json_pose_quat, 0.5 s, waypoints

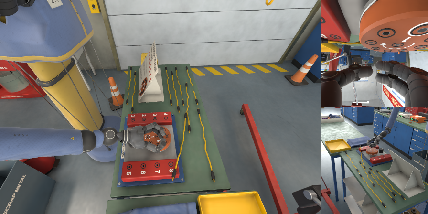R 733 -409 142, 85 35 -39, -37 93 3, 5, tips 0 -15 158, 15 11 159, -15 13 159. Base. Camera 793 -788 808, -13 65 -75, 98 18 -1
{"arm": {"position": [0.733, -0.409, 0.142], "rotation": [0.539, -0.151, 0.820, 0.116], "gripper": 0.005, "thumb": [0.000, -0.015, 0.158], "index": [0.015, 0.011, 0.159], "middle": [-0.015, 0.013, 0.159]}, "base": [0.000, 0.000, 0.000]}

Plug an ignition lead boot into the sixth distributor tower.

{"arm": {"position": [0.733, -0.410, 0.143], "rotation": [0.540, -0.151, 0.820, 0.115], "gripper": 0.027, "thumb": [0.000, -0.026, 0.159], "index": [0.015, 0.025, 0.160], "middle": [-0.015, 0.023, 0.160]}, "base": [0.000, 0.001, 0.000]}
